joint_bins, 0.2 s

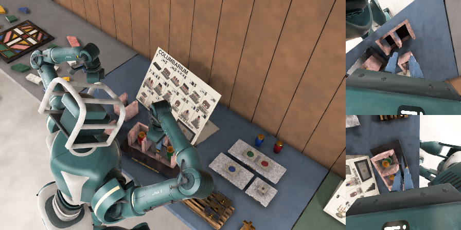R joints 139 34 -99 118 -46 89 -31, 295 -90 210, 0 0 -100, -93 -36 0, 5. L joints 170 78 -119 132 -43 115 32, 216 304 221, 0 0 -100, 49 87 0, 31. Torso joints 255. Base. Camera -144 -752 1308, 39 53 -75, 83 -56 4

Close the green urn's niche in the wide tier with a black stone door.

124 124 127 122 123 128 122 0 128 128 128 128 128 128 128 72 128 128 128 128
